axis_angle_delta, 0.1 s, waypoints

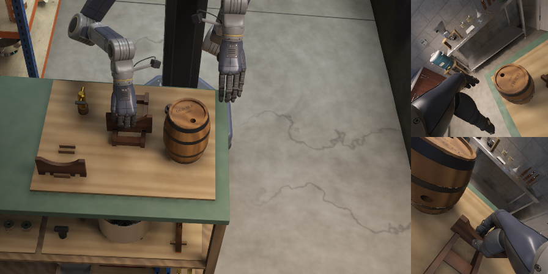R 538 -187 86, 0 3 -100, 100 9 0, 6, tips 16 32 125, 21 54 126, 4 53 125, -13 51 122, -28 49 109. L 535 82 282, 0 0 -100, -100 0 0, 96, tips 15 12 123, 21 -106 124, 4 -106 125, -13 -107 122, -28 -104 102. Base. Camera 1653 -117 1543, -59 9 -80, 3 100 9

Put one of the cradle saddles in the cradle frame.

right position: 0.0 0.1 -0.4; gripper: 0.0; thumb: 0.4 3.1 -1.3; index: -0.2 -2.5 -1.3; middle: 0.0 -0.2 -0.1; ring: 0.0 -0.1 0.0; little: 0.1 0.0 -0.1
left position: -0.1 0.0 0.1; rotation: -0.60 -0.80 0.03 0.1
base: 0.0 0.0 0.0
